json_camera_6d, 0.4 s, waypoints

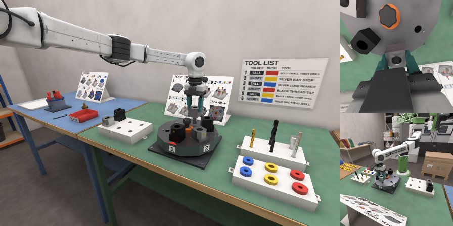R 124 -22 776, 4 93 36, -86 -16 49, 48. Base. Camera 415, -4 -93 -36
{"arm": {"position": [0.124, -0.022, 0.776], "rotation": [-0.517, 0.329, -0.790, -0.855, -0.157, 0.494], "gripper": 0.048}, "base": [0.000, 0.000, 0.000]}

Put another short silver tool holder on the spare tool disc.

{"arm": {"position": [0.124, 0.005, 0.786], "rotation": [-0.517, 0.329, -0.790, -0.855, -0.157, 0.494], "gripper": 0.038}, "base": [0.000, 0.000, 0.000]}
